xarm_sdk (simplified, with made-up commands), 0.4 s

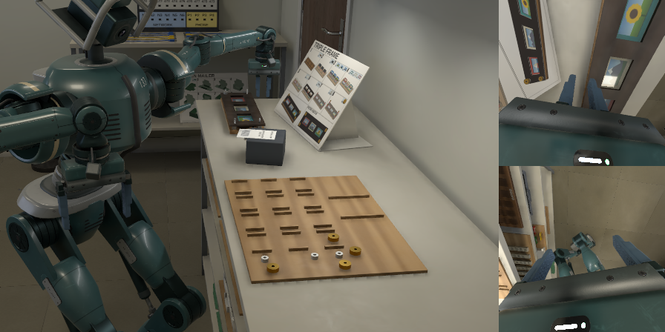R 320 -273 939, 0 0 -100, -44 -90 0, 110. L -23 800 887, 0 0 -100, -79 -62 0, 24. Base. Camera 1186 -981 1513, -53 75 -39, 81 59 3
right.set_servo_cartesian([320.4, -273.5, 938.8, 180.0, 0.0, -25.9])
right.set_gripper_position(850)
left.set_servo_cartesian([-23.3, 800.3, 887.1, 179.7, 0.1, -51.8])
left.set_gripper_position(188)
base.move(0.0, 0.0, 0.0)

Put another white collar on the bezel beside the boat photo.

right.set_servo_cartesian([319.6, -272.7, 939.4, 179.9, -0.1, -25.9])
left.set_servo_cartesian([-24.6, 800.9, 886.2, 180.1, -0.1, -51.8])
base.move(4.9, -7.1, -1.0)
